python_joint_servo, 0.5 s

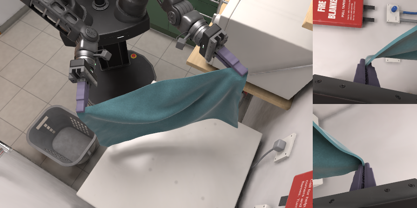R joints 1 24 26 116 40 -64 44, 685 -127 1170, 97 -22 -7, 3 -15 99, 3. L joints -62 39 -80 98 30 -17 72, 736 338 1265, 92 40 -7, -12 11 -99, 3. Torso joints 549. Camera 1028 4 1810, -42 13 -90, 27 96 1
right.servo_j([0.010, 0.427, 0.456, 2.033, 0.704, -1.117, 0.775])
right.gripper.move(0.003)
left.servo_j([-1.075, 0.680, -1.402, 1.718, 0.515, -0.297, 1.265])
left.gripper.move(0.003)
torso.move(0.549)

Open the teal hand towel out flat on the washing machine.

right.servo_j([-0.090, 0.421, 0.483, 1.829, 1.179, -1.107, 0.219])
right.gripper.move(0.001)
left.servo_j([-0.976, 0.736, -1.390, 1.717, 0.593, -0.170, 1.258])
left.gripper.move(0.000)
